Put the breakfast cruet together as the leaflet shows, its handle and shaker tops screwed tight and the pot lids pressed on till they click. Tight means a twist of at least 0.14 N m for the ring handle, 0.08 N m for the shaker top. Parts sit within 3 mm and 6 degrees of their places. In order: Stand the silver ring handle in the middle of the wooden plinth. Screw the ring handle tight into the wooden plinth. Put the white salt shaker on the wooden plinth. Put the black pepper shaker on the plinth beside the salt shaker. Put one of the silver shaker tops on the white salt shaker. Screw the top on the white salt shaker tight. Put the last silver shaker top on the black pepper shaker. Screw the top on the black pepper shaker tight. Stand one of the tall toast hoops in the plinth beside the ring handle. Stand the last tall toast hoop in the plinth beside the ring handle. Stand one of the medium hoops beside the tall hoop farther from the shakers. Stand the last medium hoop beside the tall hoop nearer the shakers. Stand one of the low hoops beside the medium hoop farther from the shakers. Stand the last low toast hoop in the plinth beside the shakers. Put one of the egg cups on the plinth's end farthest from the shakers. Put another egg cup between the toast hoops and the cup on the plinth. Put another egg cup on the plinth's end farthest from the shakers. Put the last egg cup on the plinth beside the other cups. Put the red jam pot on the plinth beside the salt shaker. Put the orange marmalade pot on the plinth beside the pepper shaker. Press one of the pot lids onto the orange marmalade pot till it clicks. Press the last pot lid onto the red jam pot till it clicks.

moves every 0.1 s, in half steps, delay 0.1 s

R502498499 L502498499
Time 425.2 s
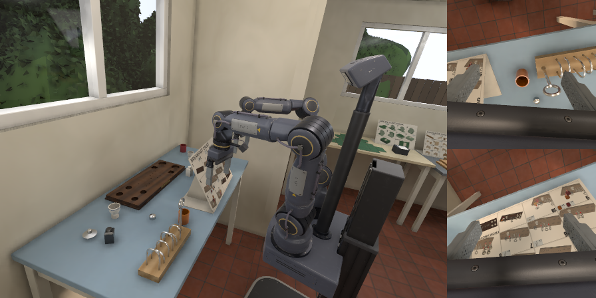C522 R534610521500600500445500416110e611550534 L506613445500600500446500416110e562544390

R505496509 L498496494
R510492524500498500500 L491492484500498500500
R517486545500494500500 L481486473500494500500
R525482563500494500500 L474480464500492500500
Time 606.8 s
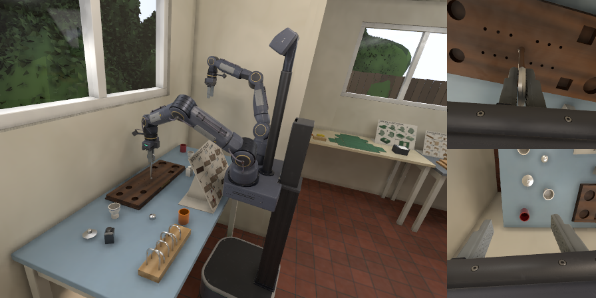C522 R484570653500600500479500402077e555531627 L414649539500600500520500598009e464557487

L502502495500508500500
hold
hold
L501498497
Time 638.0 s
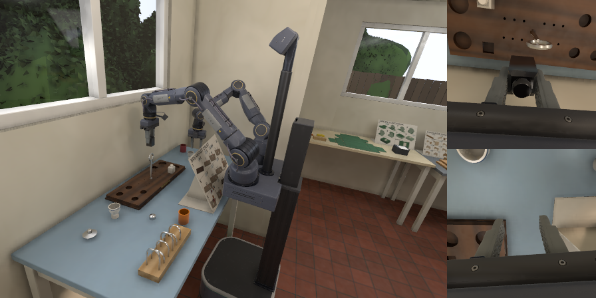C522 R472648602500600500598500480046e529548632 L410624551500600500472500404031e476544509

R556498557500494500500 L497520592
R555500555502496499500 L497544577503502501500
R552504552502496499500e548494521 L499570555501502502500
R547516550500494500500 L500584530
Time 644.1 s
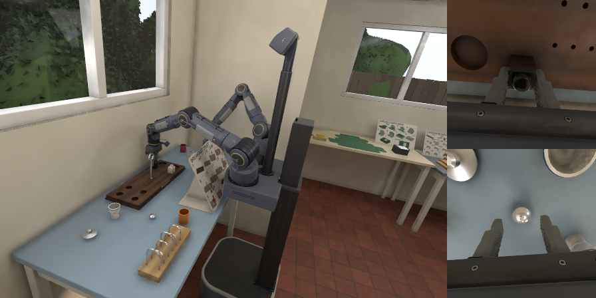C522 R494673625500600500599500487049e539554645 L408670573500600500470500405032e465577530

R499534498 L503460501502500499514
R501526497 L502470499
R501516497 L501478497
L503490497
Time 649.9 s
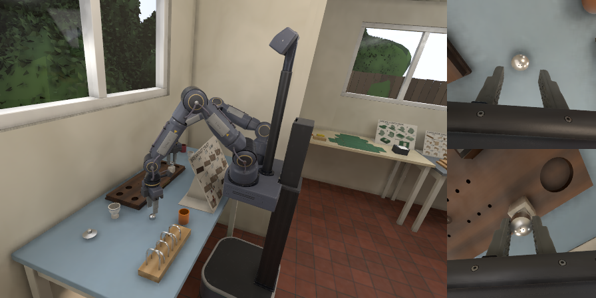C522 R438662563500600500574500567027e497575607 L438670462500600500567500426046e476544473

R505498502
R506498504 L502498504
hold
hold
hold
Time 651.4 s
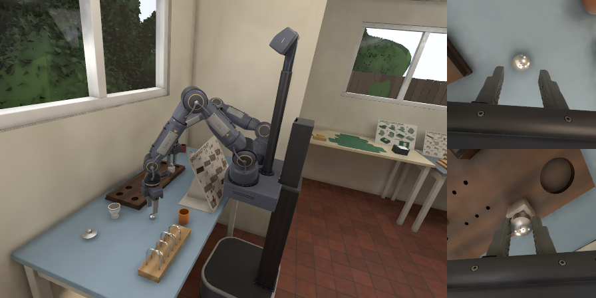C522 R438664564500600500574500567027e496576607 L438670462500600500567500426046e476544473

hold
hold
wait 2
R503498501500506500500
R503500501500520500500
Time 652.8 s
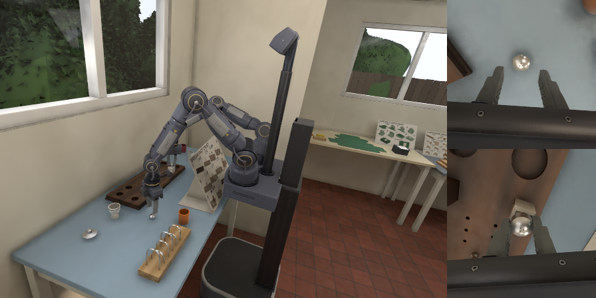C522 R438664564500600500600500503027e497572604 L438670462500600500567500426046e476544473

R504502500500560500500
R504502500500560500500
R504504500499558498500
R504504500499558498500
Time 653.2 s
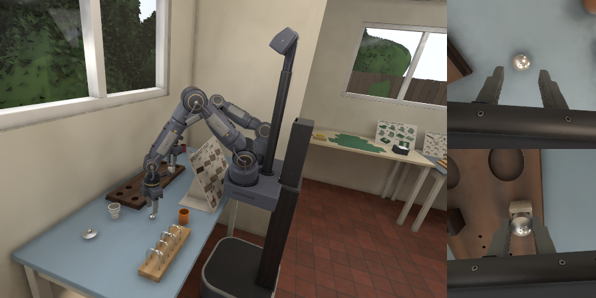C522 R438664564500600500592500460027e497570602 L437671462500600500567500426046e476544473

R504504500500560500500
R504502500500558500500
R504504500499558498500
R504504500499558498500
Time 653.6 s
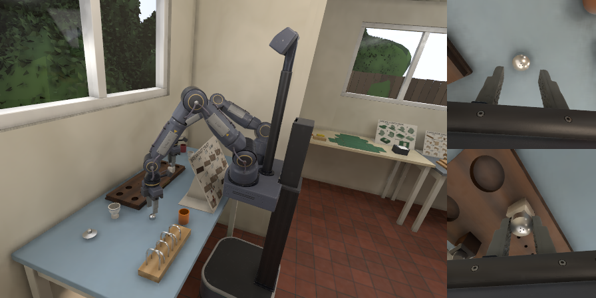C522 R438664564500600500565500424027e498568599 L438670462500600500567500426046e476544473

R504504500500560500500
R504502500500560500500
R504502500500558500500
R504504500500558500500
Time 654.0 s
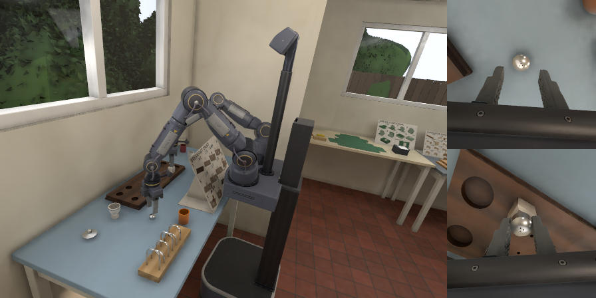C522 R438664564500600500526500403027e498566596 L438670462500600500567500426046e476544473

R504504500499560498500
R504502500499560498500
R504504500500558500500
R504504500500558500500
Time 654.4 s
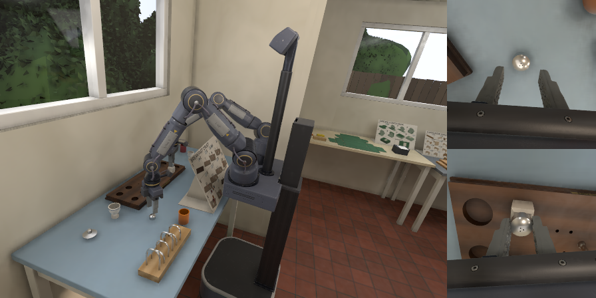C522 R438664564500600500482500402027e498564592 L438670462500600500567500426046e476544473

R504504500500558500500
R504502500500558500500
R504504500500552500500
R504504500500540500500
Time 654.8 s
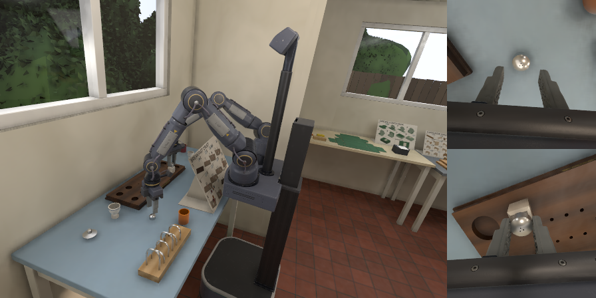C522 R438664564500600500441500419027e499563589 L438670462500600500567500426046e476544473

R504504500500524500500
R504504500500510500500
hold
hold
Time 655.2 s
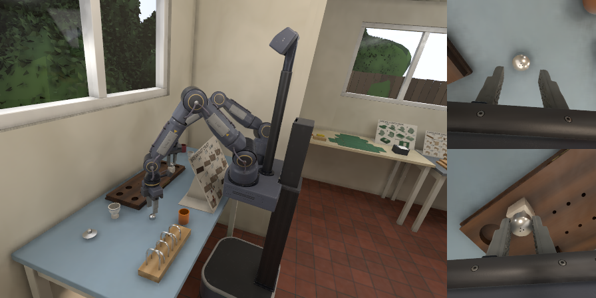C522 R438664564500600500426500433027e499562587 L438670462500600500567500426046e476544473

R504502500499506498500
R504502500499516498500
R504502500500530500500
R504504500500540500500
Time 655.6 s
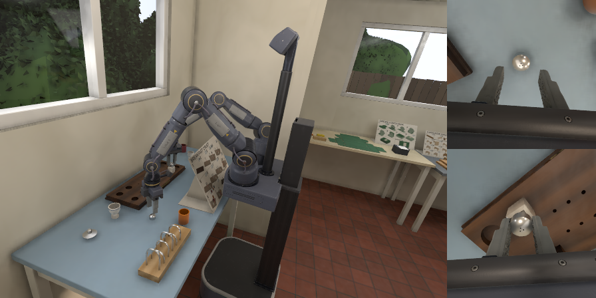C522 R438664564500600500422500437027e499562587 L437670462500600500567500426046e476544473

R504502500500546500500
R504502500500548500500
R504502500500550500500
R504504500500550500500
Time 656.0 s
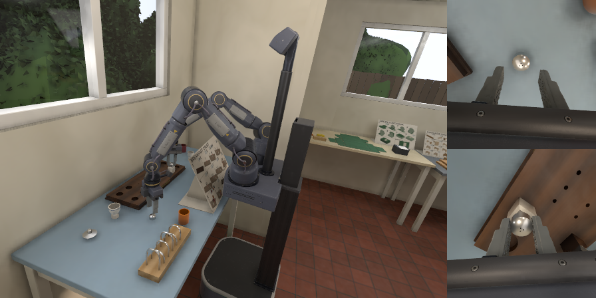C522 R438664564500600500406500467027e500561584 L438670462500600500567500426046e476544473

R504504500500550500500
R504502500500550500500
R504502500500548500500
R504502500500548500500
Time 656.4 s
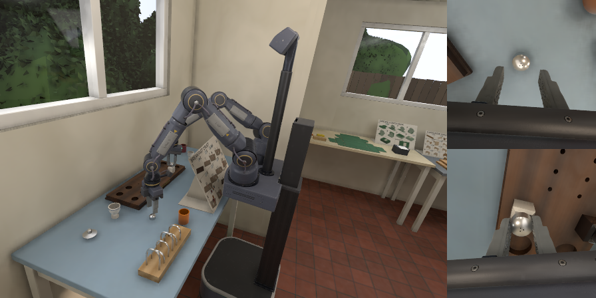C522 R438664564500600500400500504027e500560580 L438670462500600500567500426046e476544473

R504504500500550500500
R504502500500550500500
R504502500500550500500
R504502500500548500500
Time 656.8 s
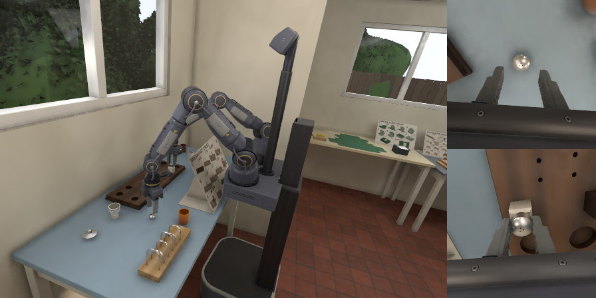C522 R438664564500600500409500541027e501560577 L438670462500600500567500426046e476544473

R503502501500548500500
R503504501500550500500
R504502500500550500500
R504502500500548500500
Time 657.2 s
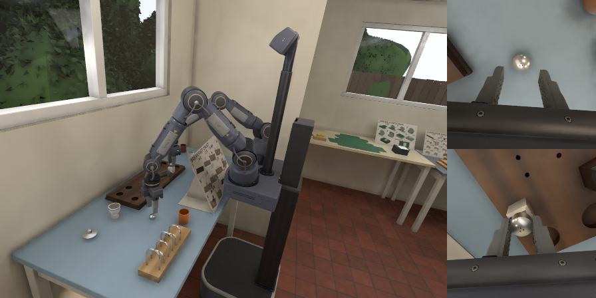C522 R438664564500600500430500571027e501560573 L438670462500600500567500426046e476544473

R503502501500548500500
R503502501500550500500
R503502501500550500500
R504502500500548500500
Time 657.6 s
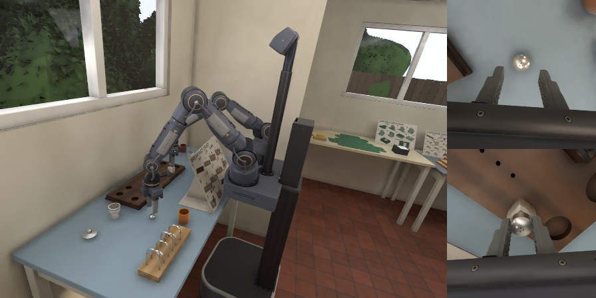C522 R438664564500600500461500592027e502560570 L438670462500600500567500426046e476544473

R504502500500544500500
R504502500500534500500
R503502501500520500500
R503502501500508500500
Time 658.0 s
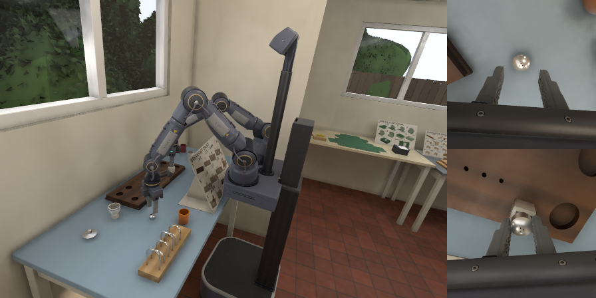C522 R438664564500600500493500600027e503561562 L438670462500600500567500426046e476544473

hold
hold
hold
R503502501500500500514e500508485
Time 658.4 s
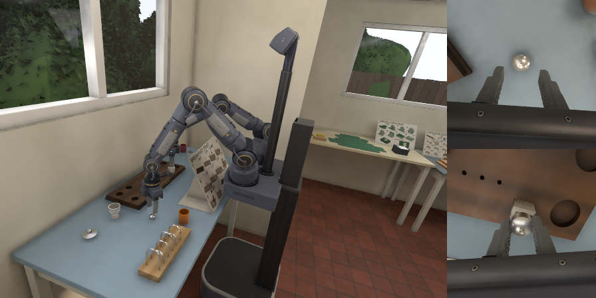C522 R438664564500600500496500600027e503562559 L438670462500600500567500426046e476544473

R503502501500500500511
hold
hold
hold
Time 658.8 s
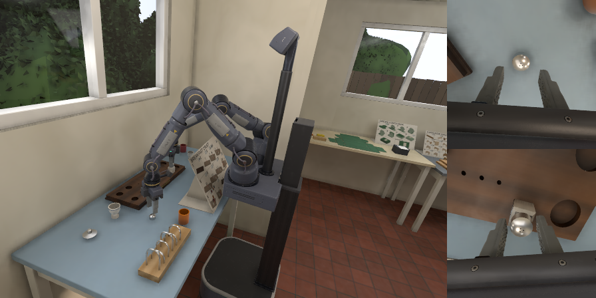C522 R438665564500600500497500600038e503563557 L438671462500600500567500426046e476544473

hold
R504498500500486500500e500504496
R503498501500462500500e500504494
R503500501500434500500
R503500501500412500500
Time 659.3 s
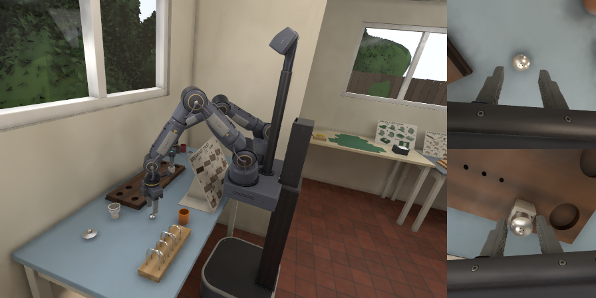C522 R438665564500600500483500599038e504563557 L438670462500600500567500426046e476544473

R503498501500396500500
R503496501498392501500
R503498501498392501500
R503500501500392500500
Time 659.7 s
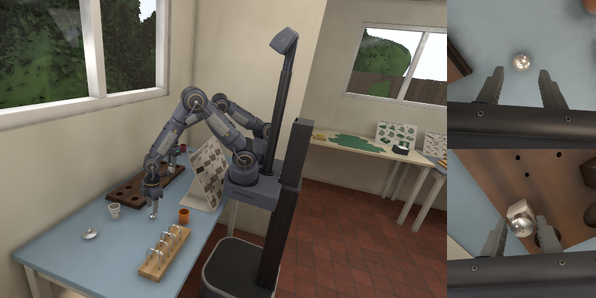C522 R438665564500600500421500561038e503561563 L438670462500600500567500426046e476544473

R503498501500392500500
R501498502500394500500
R502498504500394500500
R503498501498394501500
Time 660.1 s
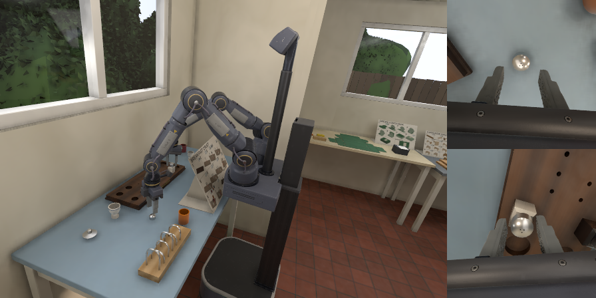C522 R438665564500600500401500484038e501560570 L438670462500600500567500426046e476544473

R503498501498394501500
R504498500500390500500
R504496500500392500500
R504496500500394500500
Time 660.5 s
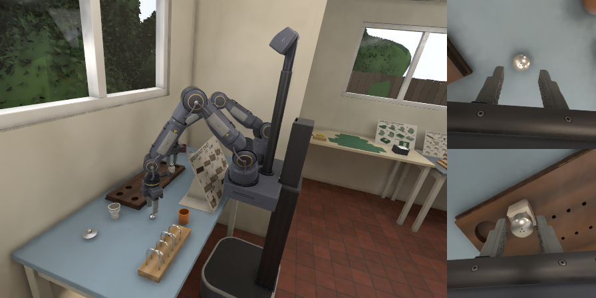C522 R438665564500600500444500417038e500560577 L438670462500600500567500426046e476544473

R503498501500392500500
R503500501500392500500
R503500501500392500500
R503498501500394500500
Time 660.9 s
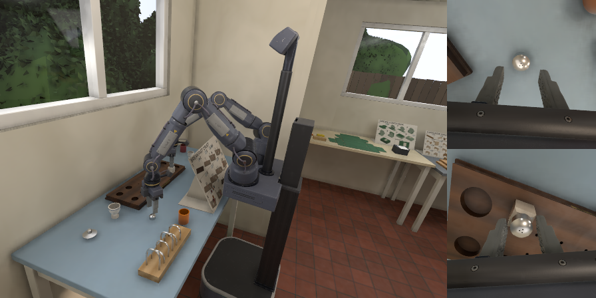C522 R438665564500600500523500403038e499561584 L438670462500600500567500426046e476544473

R503498501500392500500
R503498501500392500500
R503500501500394500500
R503500501500394500500
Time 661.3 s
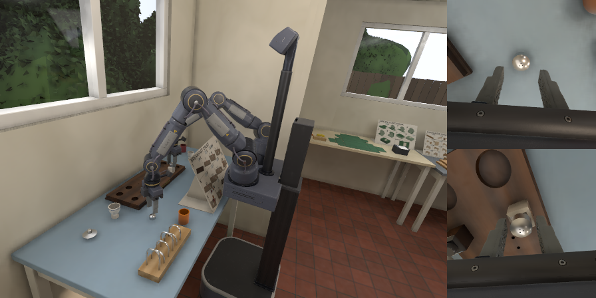C522 R438664564501600500587500450038e498563591 L438670462500600500567500426046e476544473

R502498499498392501500
R503496501500392500500
R503498501500392500500
R502498499500392500500
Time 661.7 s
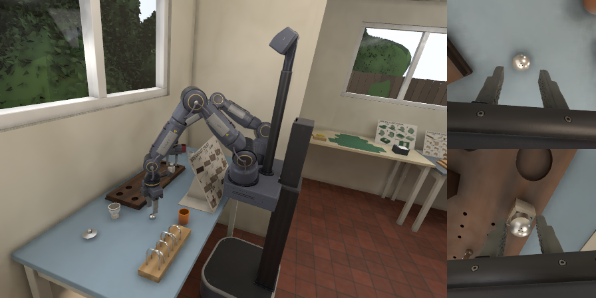C522 R438664564500600501596499529038e498566596 L438670462500600500567500426046e476544473

R503500501500404500500
R503500501498426501500
R503500501498454501500
R503498501500480500500
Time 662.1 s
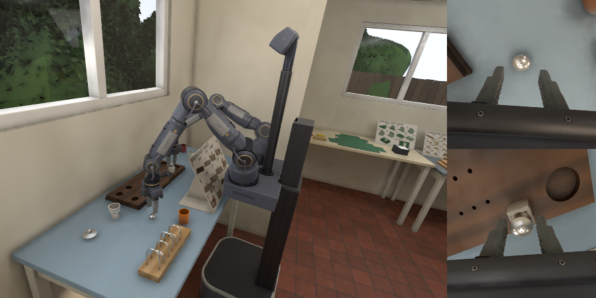C522 R438665564500600500554500584038e497569600 L438670462500600500567500426046e476544473

hold
hold
R503500501500500500461
hold
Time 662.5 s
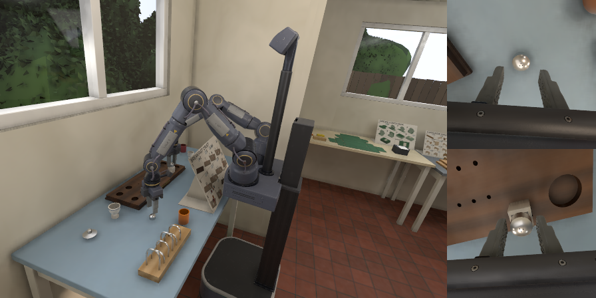C522 R438665564500600500547499589038e497570601 L438670462500600500567500426046e476544473

hold
hold
hold
hold
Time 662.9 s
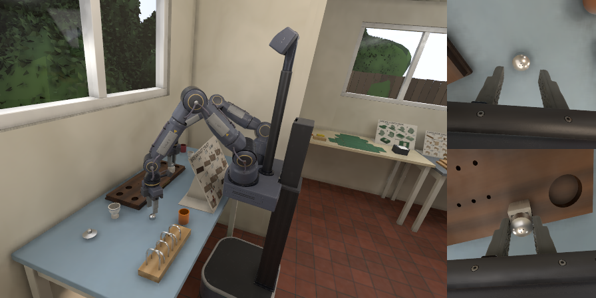C522 R438665564500600500546499589028e497570601 L438670462500600500567500426046e476544473

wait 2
R503498501501506502500
R503500501501516502500
R503502501500528500500
R503502501500538500500
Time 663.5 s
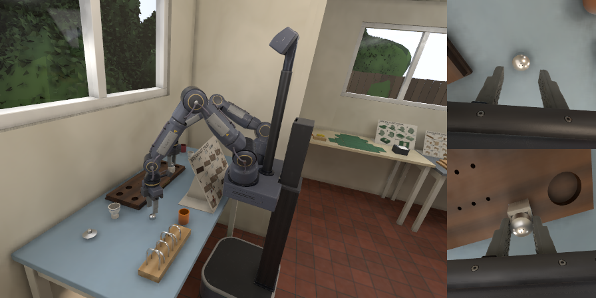C522 R438665564500600501554499584028e497569600 L438670462500600500567500426046e476544473

R503504501500544500500
R503502501500546500500
R503502501500546500500
R503502501501548502500
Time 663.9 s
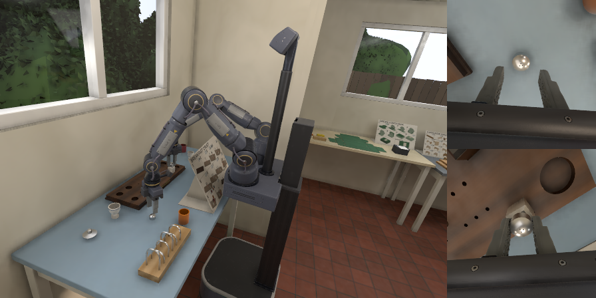C522 R438665564501600500578499563028e497568598 L438670462500600500567500426046e476544473

R503502501501546502500
R503502501500546500500
R503502503500546500500
R503502503500546500500
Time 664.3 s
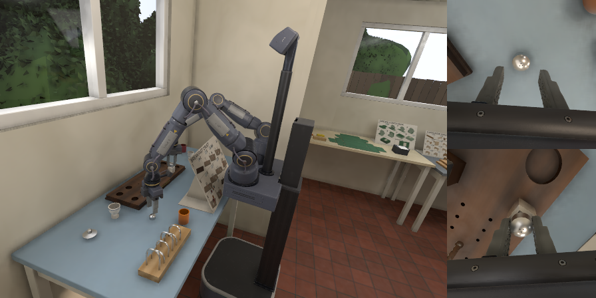C522 R438665564500600500595499532028e498567596 L438670462500600500567500426046e476544473

R503502503500546500500
R503502501500546500500
R503502501500546500500
R503502503500546500500
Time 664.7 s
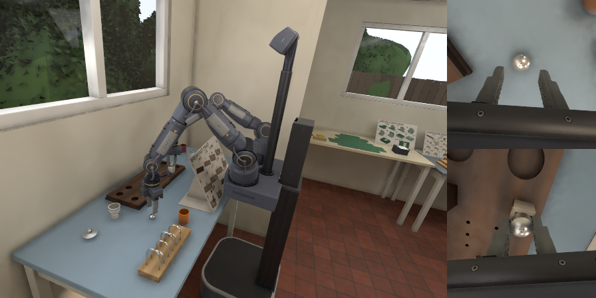C522 R438665564501600500600499498028e498566594 L438670462500600500567500426046e476544473

R503502503500546500500
R503502503500546500500
R503502503500546500500
R505502502500548500500
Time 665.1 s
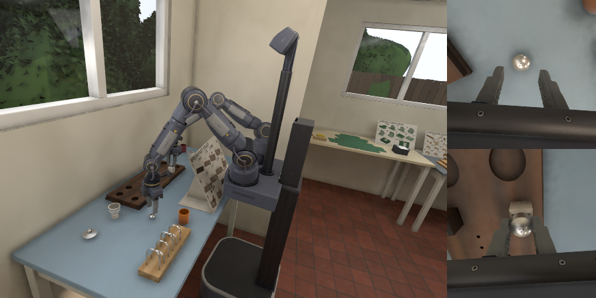C522 R438665564501600500593499464028e498564592 L438670462500600500567500426046e476544473

R504502500502548499500
R504502500502546499500
R505502502500544500500
R505502502500544500500
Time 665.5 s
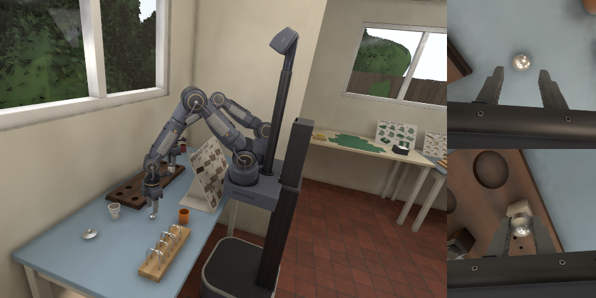C522 R438665564500600500575500434028e498563589 L438670462500600500567500426046e476544473

R505502502500546500500
R505504502500546500500
R505504502500546500500
R504502500502546499500
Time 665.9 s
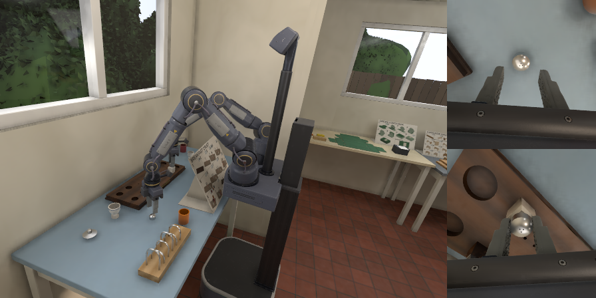C522 R438665564500600499549500413028e499562586 L438670462500600500567500426046e476544473

R504502500502546499500
R505504502500546500500
R505504502500546500500
R504502500499544498500
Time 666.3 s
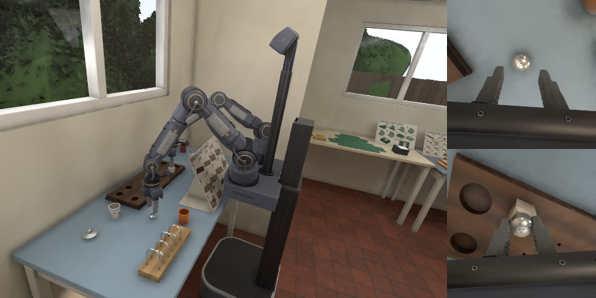C522 R438665564500600500515500401028e499561583 L438670462500600500567500426046e476544473

R504502500499546498500
R504504500500546500500
R504502500500546500500
R504502500500546500500
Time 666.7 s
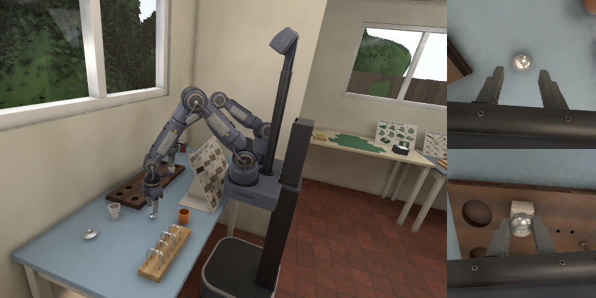C522 R438665564500600500481500402028e500561580 L438670462500600500567500426046e476544473

R504504500500546500500
R504502500500546500500
R504502500500546500500
R504502500499546498500
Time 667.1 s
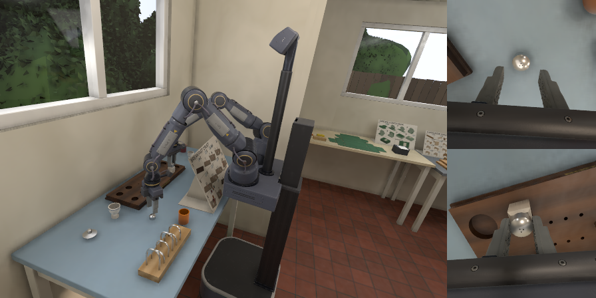C522 R438665564500600500449499414028e500560577 L438670462500600500567500426046e476544473

R504504500499542498500
R504502500500532500500
R504502500500518500500
R504502500500508500500
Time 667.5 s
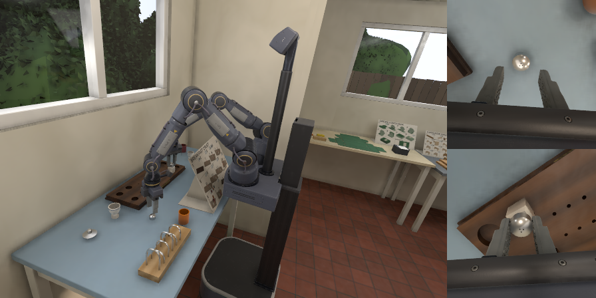C522 R438665564500600499427499431028e501560575 L438670462500600500567500426046e476544473

hold
hold
R504502500500504500500
R504502500500512500500
